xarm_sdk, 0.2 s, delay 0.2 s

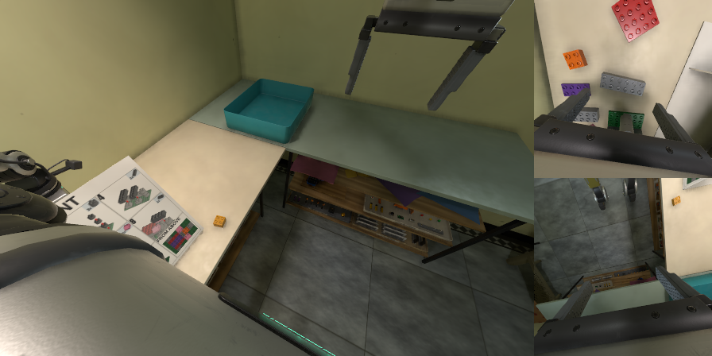R 444 -24 1219, 0 0 -100, 0 100 0, 110. L 113 651 859, 0 0 -100, -10 -99 0, 110. Base. Head 25 50. Camera 110 32 1345, 58 27 -77, 42 -91 0
right.set_servo_cartesian([444.3, -23.8, 1218.8, -180.0, 0.0, -180.0])
right.set_gripper_position(850)
left.set_servo_cartesian([112.9, 651.3, 858.9, -179.8, 0.0, -5.9])
left.set_gripper_position(850)
base.move(0.0, 0.0, 0.0)
head.move(25.1, 50.0)

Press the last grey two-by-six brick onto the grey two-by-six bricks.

right.set_servo_cartesian([444.2, -23.6, 1219.0, -180.0, 0.0, -180.0])
left.set_servo_cartesian([125.8, 653.1, 843.2, -179.7, -0.1, -5.9])
